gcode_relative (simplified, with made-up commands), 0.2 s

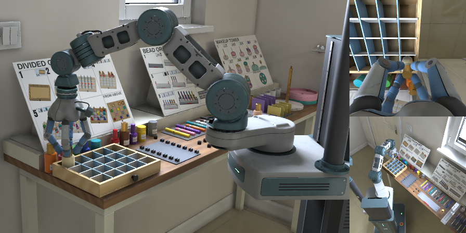R 651 -88 91, 0 0 -100, 100 -1 0, 28, tips 0 -24 157, 23 0 157, 0 24 157, -24 0 157. Base. Camera 512 1222 589, -13 -95 -29, -99 12 5

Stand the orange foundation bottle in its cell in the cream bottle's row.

G91 G1 X0.1 Y0.0 Z9.1 A0.0 B0.0 C0.0 S30.9
M100 (thumb) 0.0 -1.1 0.0
M100 (middle) 0.0 1.1 0.0
M100 (ring) -1.3 0.0 0.1
